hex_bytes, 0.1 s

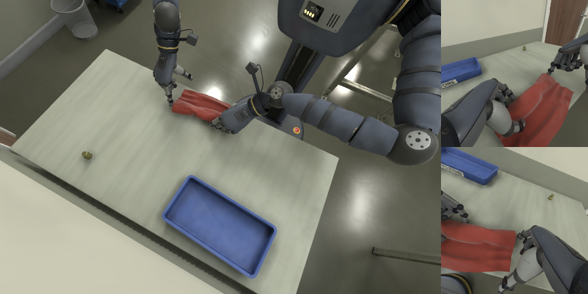R -111 620 448, 34 94 -2, -57 19 -80, 71, tips 15 -13 123, 15 104 124, 6 43 75, -10 40 66, -22 39 60. L 22 635 351, -42 84 34, 71 8 70, 31, tips 15 -15 124, 15 -78 125, 6 -43 74, -10 -40 66, -22 -39 59. Camera 1536, 4 93 36, 100 -5 0

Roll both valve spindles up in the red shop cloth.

7FD80081180080080043B80080080080080080080080080080080080080080080080D7F98047EF815816AD1800800800800800800800800800800800800800800800
